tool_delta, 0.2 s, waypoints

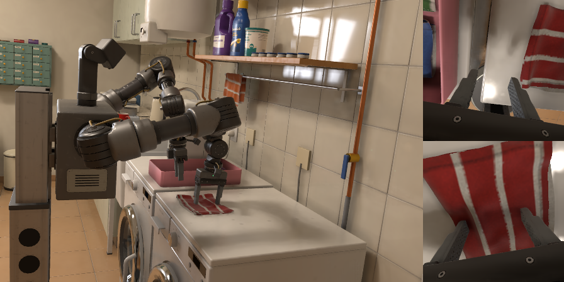R 25 506 1498, -8 100 -2, -90 -9 -43, 80. L -93 452 1628, 10 99 3, 30 0 -95, 47. Base. Camera 1375, 2 18 98, 100 -8 0

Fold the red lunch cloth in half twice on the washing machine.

R500495503506501500500 L500500501501501500500 B500500500
